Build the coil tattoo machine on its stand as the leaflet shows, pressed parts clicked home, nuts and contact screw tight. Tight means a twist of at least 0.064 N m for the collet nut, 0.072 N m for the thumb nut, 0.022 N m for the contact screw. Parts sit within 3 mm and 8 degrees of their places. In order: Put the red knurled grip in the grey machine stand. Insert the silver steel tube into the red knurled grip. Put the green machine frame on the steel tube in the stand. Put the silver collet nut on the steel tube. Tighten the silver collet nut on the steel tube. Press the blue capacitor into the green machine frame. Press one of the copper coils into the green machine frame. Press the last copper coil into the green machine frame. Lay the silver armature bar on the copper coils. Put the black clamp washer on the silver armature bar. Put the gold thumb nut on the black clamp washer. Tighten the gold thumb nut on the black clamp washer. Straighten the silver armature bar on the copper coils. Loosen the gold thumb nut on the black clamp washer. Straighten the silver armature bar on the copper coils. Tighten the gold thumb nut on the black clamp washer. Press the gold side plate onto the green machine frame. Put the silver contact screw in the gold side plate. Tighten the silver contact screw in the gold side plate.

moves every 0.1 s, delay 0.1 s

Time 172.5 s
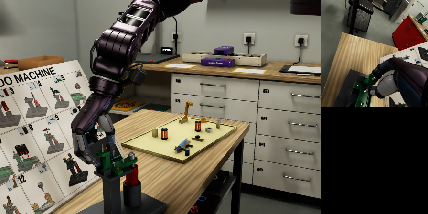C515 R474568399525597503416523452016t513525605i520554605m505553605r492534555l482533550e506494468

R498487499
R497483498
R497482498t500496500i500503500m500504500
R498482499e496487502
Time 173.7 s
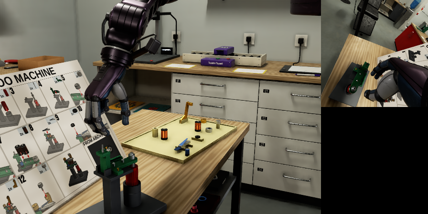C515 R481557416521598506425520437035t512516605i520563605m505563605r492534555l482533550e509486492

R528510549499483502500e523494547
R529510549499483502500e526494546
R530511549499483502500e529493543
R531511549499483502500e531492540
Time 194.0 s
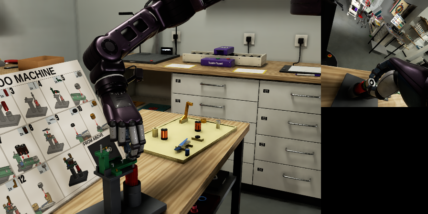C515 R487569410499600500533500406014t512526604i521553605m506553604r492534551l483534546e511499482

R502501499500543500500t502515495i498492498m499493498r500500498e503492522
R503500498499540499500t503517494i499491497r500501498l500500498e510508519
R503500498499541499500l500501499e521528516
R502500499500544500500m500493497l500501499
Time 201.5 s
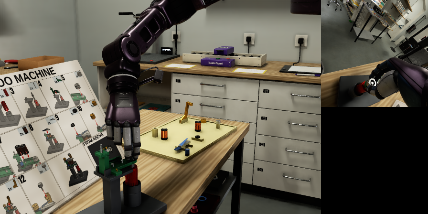C515 R487569410499600500496500400014t513526604i520552605m505553605r492534551l482534546e512498487

R502500498499541499500r500500498l500500498e521528515
R501500499500545500500
R500500499501548501500
R499500499501550501500t503517494r500501499l500501499
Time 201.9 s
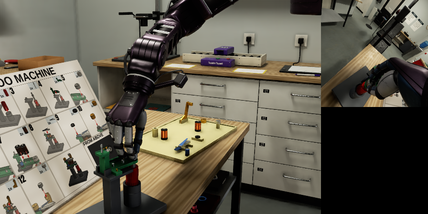C515 R487569409500600500440500420014t512526604i520552605m505553605r492534549l482534544e521511491

R499500499500547501500e517530483
R499500500500532501500e509516487
Rr499501499l500501499
hold
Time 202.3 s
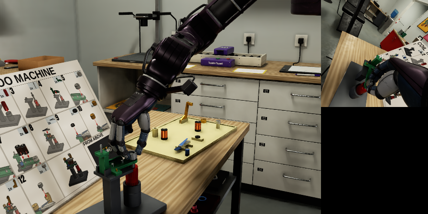C515 R487569409499600500411499454014t513526604i520552605m505553605r492535548l482535543e526518486

hold
R501500499
hold
R501500499500502500500t501508498i499496499m500496498
R501500499500505500500t499500500i500499500m500499500
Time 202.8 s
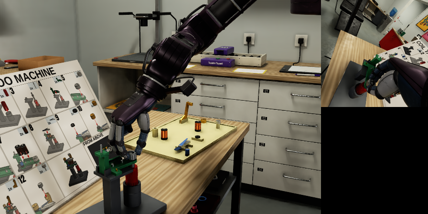C515 R487569409499600500411499454014t513526604i520552605m505553605r491535547l482535542e526519486

R501499499501492500500t500498500i500502500m500502500
R501497499501467499500t500496500i500504500m500504500
R501496499500450499500t500491500i500511500m500510500r500500501l500500501
R501496500500448499500t500490500i500510500m500510500r500498503l501497503e473457513
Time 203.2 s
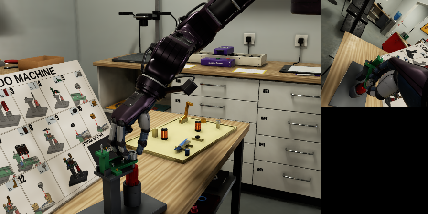C515 R487569409499600501426500433020t513523604i520555605m505556605r491535547l482535542e522512490

R501498500499451500500t500493500m500507500r500499505l500499504e472457502
R499498500499455500500t500498500m500502500r500499503l501498505e477465493
R498498500500457500500r500500502e484479487
R499498499500458500500r500500502l500499503
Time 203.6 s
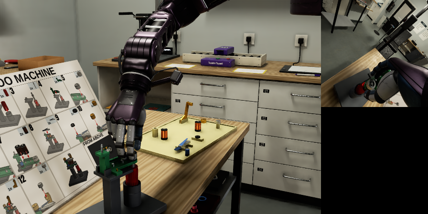C515 R487568410499600500484500401036t513515604i520564605m505564605r491534552l482533547e513499488

R500501499500453499500
R500504498499448499500t500502500i500498500m500498500r500500503l500500502
R501503497499460499500t500509500i500490500m500491500
R502501497499480500500t500506500i500497500m500497500l501500500
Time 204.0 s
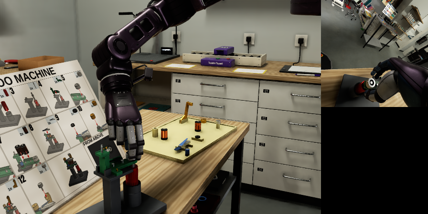C515 R487569410500600499547499412034t513516604i520563605m505563605r491534554l482533550e510501476

R502500499t500505500i500495500m500495500
Rt500503500i500495500m500495500
Rt500503500i500495500m500495500
Rt500504500i500495500m500495500
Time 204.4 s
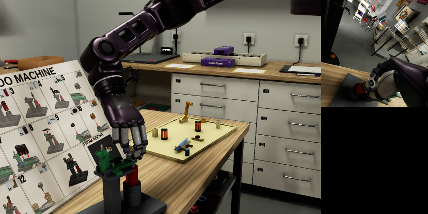C515 R487569410500600499555499417020t513522604i520555605m505555605r491534555l483533550e510502475

Rt500501500i500499500m500499500
Rt501507498i499496499m500497499r500500499
Rt501514496i499494498m500495497r500500497l500500498
Rt501517494i498492497m500493496
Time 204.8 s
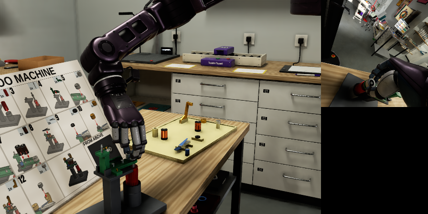C515 R487569410500600499555499417016t513524604i520553605m505553605r491534555l483533550e510502475

R501500499500514500500t501515495
R501500499501532500500t501516495i499491497m500493497r500500498l501500498e504495527
R501499500501543500500r500500498e504491532
R502499500500543500500t502517494i499491497m499492497r500500498l501500498
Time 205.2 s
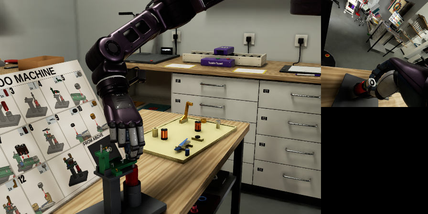C515 R487570410500600500530500404014t512525604i520552605m506552604r491534552l483533547e511500483

R502499500499541500500r500500498l500500498e507499523
R503500499499541500500t503517494r500500498e516516520
R502500498500543500500r500501498l500500498e523529514
R501499499500546501500
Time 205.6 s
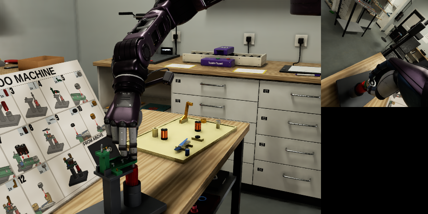C515 R487570410500600500472500404013t511526604i521552605m505552604r492533549l483533545e517504491

R500499499500549501500
R500499499500550501500
R500499499500548501500t503513496i498493498m500494498r500501499l500501500e515528482
R500499499500534501500t501504499i499498499m500498499r500500499e507516484
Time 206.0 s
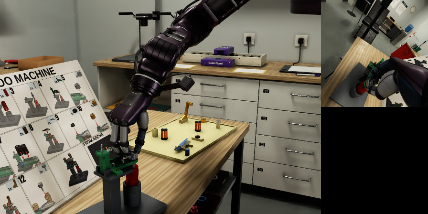C515 R487569409500600500419500442013t511526604i521552605m505552604r492534549l483533544e526518487

R500499499501514501500t500499500i500501500m500501500r500499500l500500501
R501498499501482500500t500497500i501503500m500503500r500499501l500499500
R501496500501456500500t500495500i501505500m500505500
R501496500501445499500t500490500i500511500m500511500r500500502l500500502
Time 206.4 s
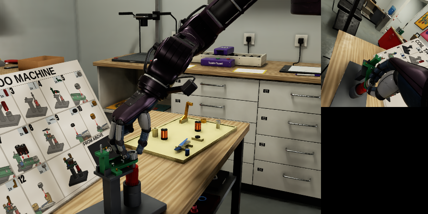C515 R487569409499600500417499444019t512523604i521554605m505554605r492534549l482533544e523514489

R501498500500446499500t501492500i499509500r500501504l500500503
R500499499499450499500m501506500
R498499500499456500500r500500503l500501503
R498498500500459500500
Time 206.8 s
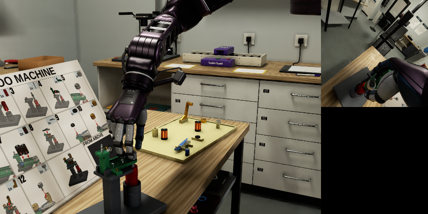C515 R488568410499600500476500403036t512515604i520564605m505564605r492535552l482532547e514500489

R499499499500456500500r500500502l500501502
R500502498500451499500r500500502
R502504498499452499500t500507500i500493500m500494500l500499502
R502502498499468499500t500512500i500489500m500489500
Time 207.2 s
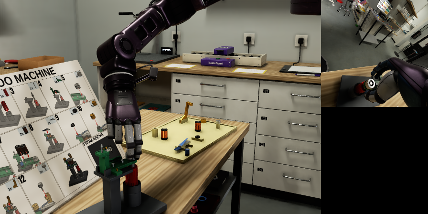C515 R487569410500600500538500408037t512515604i520564605m506564605r492534555l482534549e511501478

Rt500509501i500491501m500492501
Rt501504500i500499500m500499500l501500500
R501499500500500501500t501509497i499497498m499498498r500500498l501500498
Rt502516494i499494497m499494497
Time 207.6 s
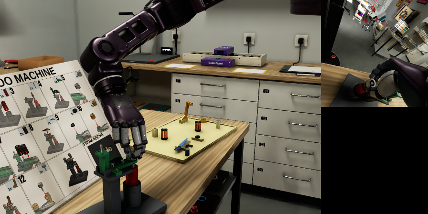C515 R487569410501600499555499417020t513524604i520555606m506556605r492534555l482533550e510502475

R501500499500505500500r500500497l501500498
R501500498501521500500t501514495i499493498m500492497l501500498e502497518
R501500499501538501500t501513496i499492498r500500498e504493529
R501500500500545501500t500514496m500493498r500500498l500500498e504490531
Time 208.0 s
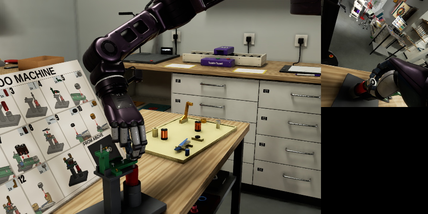C515 R487570410500600500539500408014t514527603i520554604m505554604r492534552l483533547e511500481

R501500499499544500500r500500498l500500498e505493525
R502500498499542500500r500500498l500500498e511508521
R502500498500542500500e520525517
R501500498500544500500t503515494r500500498l500501498
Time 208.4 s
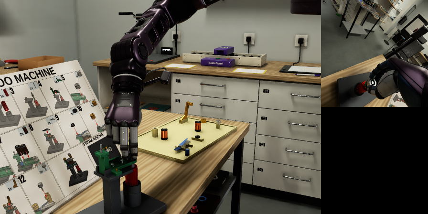C515 R487570410499600500480500402014t511527604i520553604m505554604r492534550l483533545e516503490

R500500499500548500500
R500499499500550501500
R499499499500551501500e520533484
R499500500500541501500t503514495m500492497r499501499l500501499e512522483
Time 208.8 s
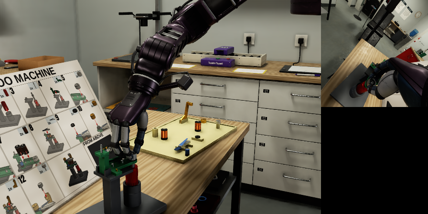C515 R487569409500600500424500435014t512528603i520553604m505554604r492534548l482534544e525517488

R500500500500522501500
hold
R500500500501501500500t502511497i499494499m500494498r500501499l500501500
Rt502508498i499496499m500495498
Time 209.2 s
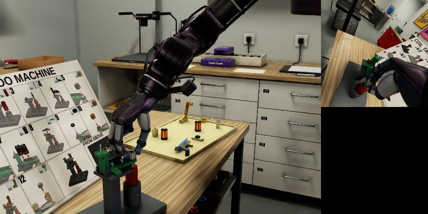C515 R487569409499600499409499459014t513527603i520553605m505554604r491535547l482534543e526519486

R501500499r500501499
Rt501507498i499497499m500497499r500501500
R501500499501503500500t500503500i500499500m500499500r499500500
R500499499500502500500t500499500i500501500m500501500r500499500
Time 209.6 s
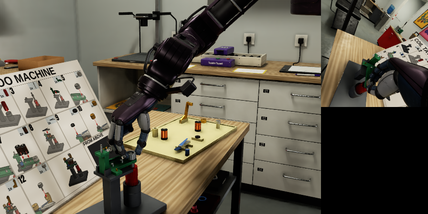C515 R487569410499600500409499459015t513526604i520554605m505554605r492536547l482535543e526520485

R501497499500483500500t500497500i500503500m500503500
R501495499500460500500t500496500i500505500m500505500
R501496499501447499500t500490500i500509500m500509500r500499503l500500502
R501498499500445499500t500492500i500507500m500506500l500498504e472455510
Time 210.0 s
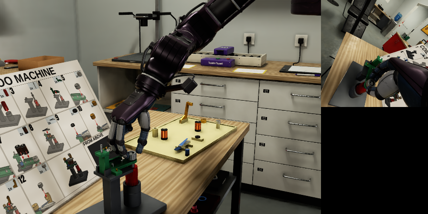C515 R487568409499600501427500431022t513523604i520557605m505558605r492535547l482535543e522512490

R500499499499450499500r500499506l501497504
R499499499499456500500l500498504
R499499499500459500500l500500502
R499498499500457500500r500501503l500500502
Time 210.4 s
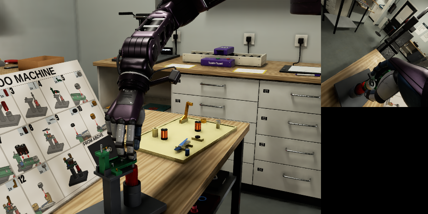C515 R487568410499600500486500401035t513516604i520563605m505563605r492533553l482533548e512498488

R501499499499454499500r500500502
R502502499499450499500l501500502
R501505498499449500500t500504500i500496500m500496500
R501504497500464500500t500504501i500495501l500500501
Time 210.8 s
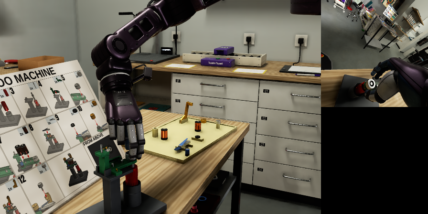C515 R487569410500600499549499413035t513516604i520563605m505563605r492534555l482533550e510501475

R502501498500484500500t500507500i500498500m500498500r500500499l500500499
Rt500504500i500495500m500496500r500501500l499500500
Rt500504500i500494500l501500500
Rt500498500i500495500m500496500r500500501l500500501
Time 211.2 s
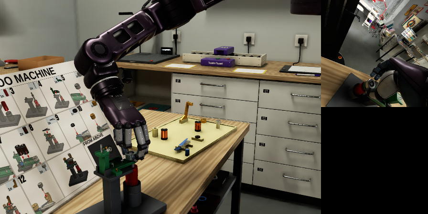C515 R487570410500600499568499427024t513521604i520558605m505559605r492534555l482533550e510501471

Ri500495500m500496500
Rm501496500
Rt500504500i500498500m501500500
R501500499t501512498i499496499m500498499r500500498l500500498
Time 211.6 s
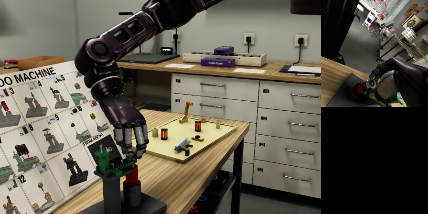C515 R487570410500600499568499427021t512519604i520552605m505554605r492534556l482533551e510501471

Rt502520495i499492497m499494497l501500498
Rr500500497
R501500499500502500500i499491497m500494498l501500498
R501500499501517500500r500500498
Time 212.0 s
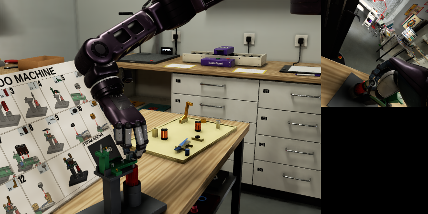C515 R487570410500600499568499426014t513525604i520552605m505553604r492534553l483533549e510502471

R501500500501535500500r500500498l500500498e504498534
R501500500500546501500t501511497i498493498m500496499r500500498l500500498e506495540
R501500500500549501500t501513496i498492497m500495498r500500498e505491536
R502500500500547500500t502515495i498491497m500494498r500500498l500500498e504490527
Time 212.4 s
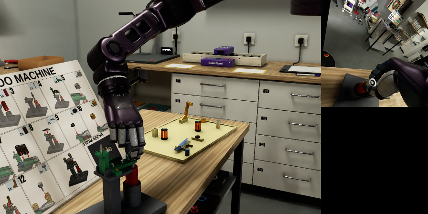C515 R487570410499600500526501403014t512525604i520552605m505553604r492534551l482533546e512500484

R503500499499543500500t502517494i498490496m499493497r500500498e509503522
R503500498499542500500t503517494i498490497r500501498l500501498e520524517
R502499498499546500500e527538511
R500499499500549501500r500501499
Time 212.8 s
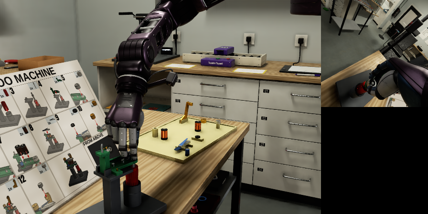C515 R488570410500600500465500406014t512526604i520551605m504553604r492534549l482533544e518506491

R499499499500551502500
R498499499500542502500t501508498i499495498m500496499
R499499499500526501500t499500500i500499500m501500500
R499499500501499501500t500498500i500502500m500502500
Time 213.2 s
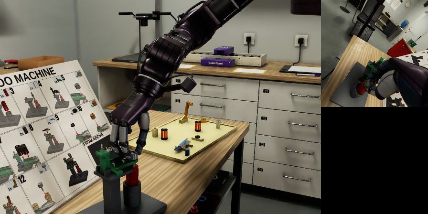C515 R487569409499600499418499443014t512525604i520552605m504553604r492535548l482534544e526518488

R500497500501467500500t500496500i500504500m500504500
R500496500501449500500t501491500i500512500m499510500r500500502l500500501e473459513
R499496500500449500500t501491500i500511500m500511500r500499503
R499498500500454500500t501494501i500507500m501506501l500499504
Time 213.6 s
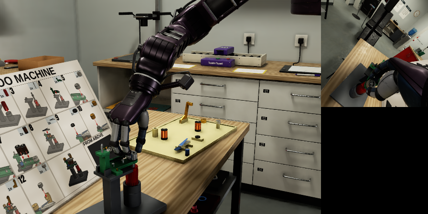C515 R487569410499600500450500413028t512519604i520559606m504560605r492534549l482534544e518506491

R499499499500456500500
R499498499500457500500r500500502
R500498499500456499500
R501501498500450499500r500500502l500500501
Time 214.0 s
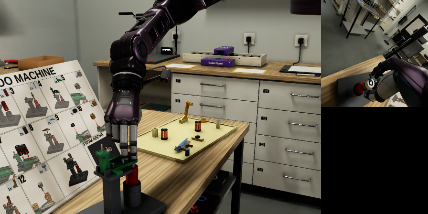C515 R487568410499600500509501400036t513515605i520564605m505564605r492534552l482533548e512500485

R502504498499443499500t500505500i500497500m500497500r500500503l500500502
R502503497499455499500t500507500i500489500m500489500l500500502
R502501498499478500500i500489500
Rt500507500i500494500m500494500
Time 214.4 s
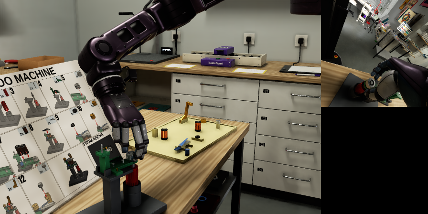C515 R487569410501600499567498425025t513520605i520558606m505558606r492533555l482533549e510502471

R502500501501499500500t500506500i500497500m500497500
Rt500505498i500497499m500497499
Rt501511496i499493498m500494497r500501498l500500499
Rt501515494i499492497m499492496r500500497l501500498
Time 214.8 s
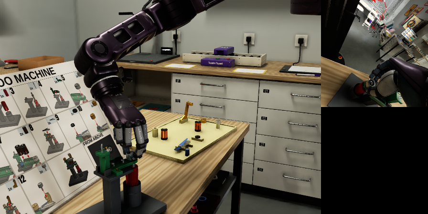C515 R487569410501600499568499427016t513524605i520553605m505553606r492534555l482533550e510502470

R501500499500501501500t501514496
R501500499500514501500t502517494i499491497m499492497r500500498l501501498
R500500500500532500500m500492497r500500498l500500498
R501499500500545500500t502518494r500500498e506497539
